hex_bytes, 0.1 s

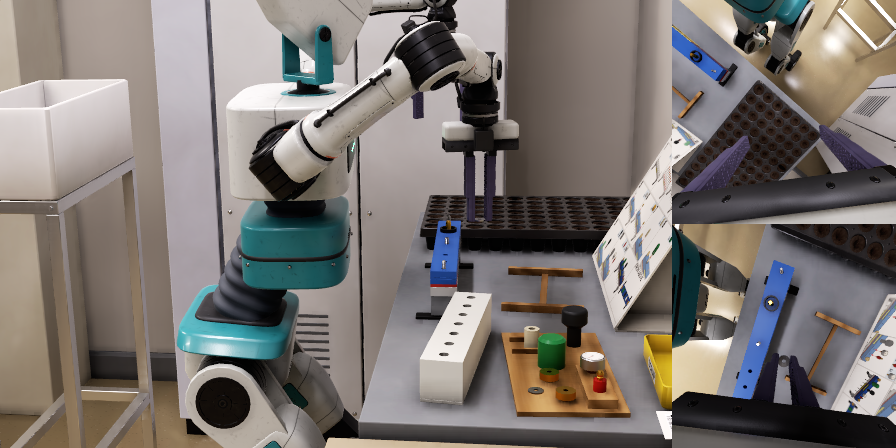R 246 467 1829, 0 100 -1, 100 0 5, 19. L 218 353 2244, 0 100 0, -65 0 76, 128. Base. Camera 615, -1 25 97, 100 3 0

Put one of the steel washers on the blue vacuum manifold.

96279A7DA7F980486FFFF800800800800800800000800800800
